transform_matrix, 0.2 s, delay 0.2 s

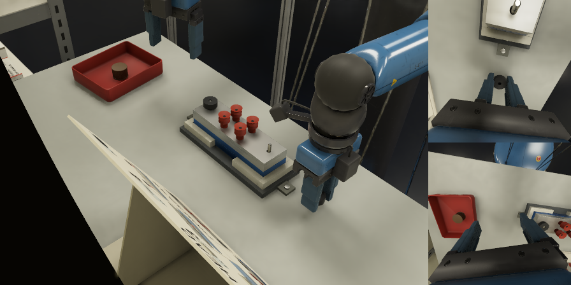R 415 -198 127, 0 0 -100, -28 96 0, 85. L 447 197 31, 0 0 -100, -100 4 0, 27. Base. Camera 920 455 608, -51 -54 -67, -73 68 1
right matrix: -0.959 -0.285 -0.002 0.415 -0.285 0.959 0.003 -0.198 0.001 0.003 -1.000 0.127; gripper: 0.085
left matrix: -0.036 -0.999 0.004 0.447 -0.999 0.036 0.001 0.197 -0.001 -0.004 -1.000 0.031; gripper: 0.027
base: 0.000 0.000 0.000

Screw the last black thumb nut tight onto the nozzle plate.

left matrix: -0.036 -0.999 0.003 0.446 -0.999 0.036 0.001 0.196 -0.002 -0.003 -1.000 0.067; gripper: 0.000
